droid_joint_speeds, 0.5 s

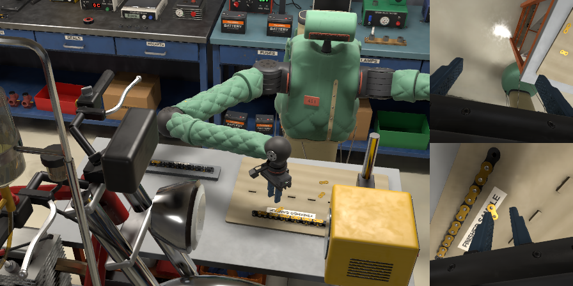R joints 92 44 -78 105 -85 102 -69, 757 -180 65, 0 0 -100, -76 -65 0, 25. L joints 116 66 -83 106 110 -116 46, 647 428 278, 0 0 -100, 0 -100 0, 110. Torso joints 479. Base. Camera 2142 -200 1342, -79 -11 -60, -12 99 -1

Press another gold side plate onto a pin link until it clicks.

[-0.05, -0.06, -0.02, -0.02, -0.06, -0.05, -0.02, 0.77, 0.00, 0.00, 0.00, 0.00, 0.00, 0.00, 0.00, 0.00, 0.000, 0.000, 0.000, 0.000]
